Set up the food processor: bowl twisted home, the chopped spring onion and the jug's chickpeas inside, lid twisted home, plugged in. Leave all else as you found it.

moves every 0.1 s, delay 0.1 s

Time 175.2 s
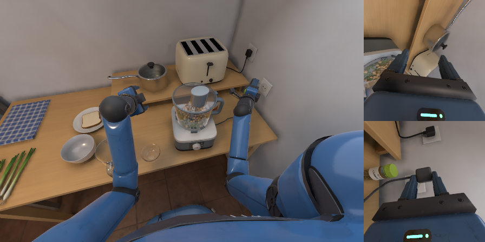C552 R601625412551500586500400500039e556650287 L457609367504558581462426555078e451643277

R500504499e500506501 L500505500e500506501
R500504499 L500505500
R500505500e500506501 L500505500e500506501
R500504500 L500504500
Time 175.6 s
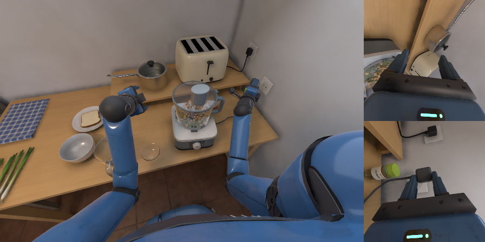C552 R601624411551500586500400500039e556650287 L457609366504558581462426555078e451643277

R500505500e500506501 L500504500e500505501
R500504499 L500504499
R500504499e500505500 L500505499e500505500
R500504500 L500504500
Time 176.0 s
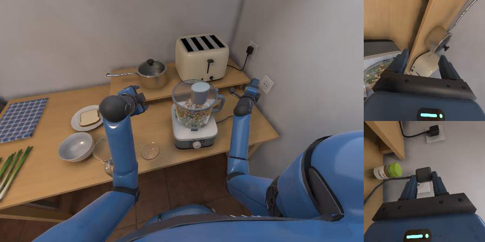C552 R601625412551500586500400500039e556650287 L457609366504558581462426555078e451642277

R500504500e500505501 L500504500e500505501
R500503500 L500504500
R500504499e500505500 L500504499e500505501
R500504499 L500503499
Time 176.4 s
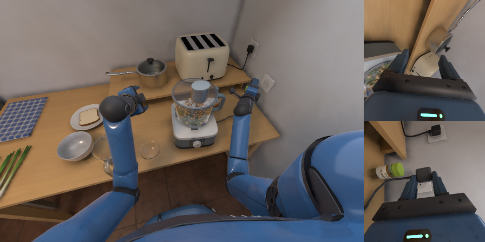C552 R601624412551500586500400500039e557650287 L457609366504558581462426555078e451642277

R500504499e500505501 L500503500e500504501
R500503500 L500503500
R500503500e500504501 L500504500e500504500
R500503500 L500503500
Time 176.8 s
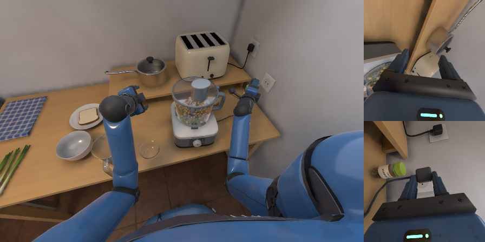C552 R601625412551500586500400500039e557650287 L457608366504558581462426555078e451642277

R500503500e500504501 L500503499e500504501
R500503499 L500503499
R499503499 L500503500
R500502500e500504501 L500503500e500503501
